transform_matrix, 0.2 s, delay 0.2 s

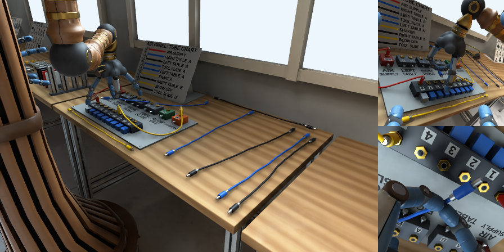R 347 70 80, 0 0 -100, 25 97 0, 0, tips 0 -8 165, 121 0 174, 0 10 165, -121 0 174. L 122 298 244, 84 -55 2, -19 -26 95, 195, tips 0 110 179, 110 0 179, 0 -109 179, -109 0 179. Camera -220 -1006 505, 63 64 -44, 72 -70 0
right matrix: -0.968 0.250 0.001 0.347 0.250 0.968 0.001 0.070 -0.001 0.001 -1.000 0.080; gripper: 0.000; thumb: 0.000 -0.008 0.165; index: 0.121 0.000 0.174; middle: 0.000 0.010 0.165; ring: -0.121 0.000 0.174
left matrix: 0.513 -0.189 0.837 0.122 0.795 -0.262 -0.547 0.298 0.323 0.946 0.016 0.244; gripper: 0.195; thumb: 0.000 0.110 0.179; index: 0.110 0.000 0.179; middle: 0.000 -0.109 0.179; ring: -0.109 0.000 0.179

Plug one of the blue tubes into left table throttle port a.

right matrix: -0.978 0.208 0.003 0.332 0.208 0.978 -0.001 0.065 -0.003 0.000 -1.000 0.067; gripper: 0.001; thumb: 0.000 -0.002 0.160; middle: 0.000 0.002 0.159
left matrix: 0.514 -0.189 0.837 0.122 0.795 -0.262 -0.547 0.298 0.323 0.946 0.015 0.244; middle: 0.000 -0.110 0.179; ring: -0.110 0.000 0.179
